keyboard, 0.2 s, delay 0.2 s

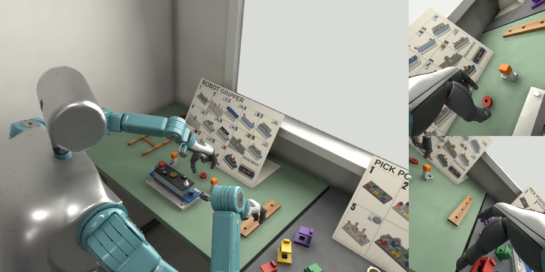R 144 862 771, 0 100 0, 75 0 67, 96, tips 15 -12 123, 21 106 124, 4 106 125. L 22 923 1121, 0 100 0, -93 0 -36, 36, tips 15 -11 124, 15 -82 125, 6 -43 74. Base. Camera 970, 2 57 82, 100 -3 0

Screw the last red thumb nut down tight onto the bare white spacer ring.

L> f4 x2 thumb 0 -3 0 index 0 2 0
